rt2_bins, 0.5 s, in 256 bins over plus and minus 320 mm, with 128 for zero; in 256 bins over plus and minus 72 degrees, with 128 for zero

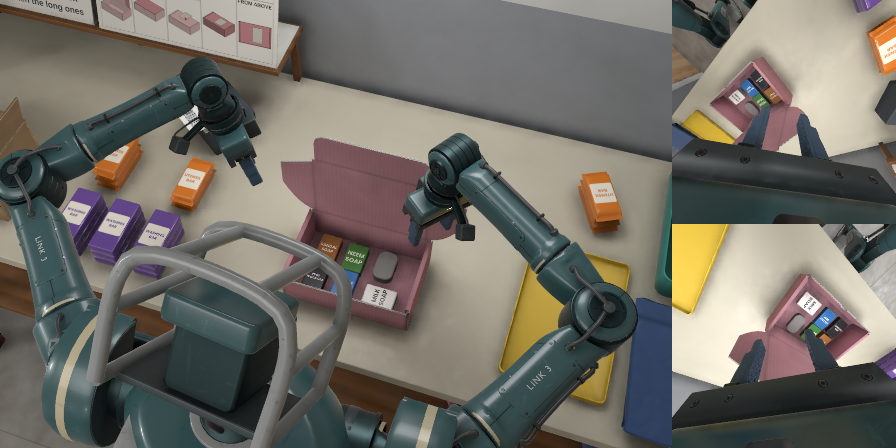R 498 -128 218, 3 11 -99, -76 65 5, 56. L 500 196 261, 3 -24 -97, 78 61 -12, 39. Base. Camera -224 -235 1305, 52 20 -83, 32 -95 -3

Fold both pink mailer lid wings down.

0 152 116 141 132 122 186 161 152 117 124 135 122 70 165 128 128 128
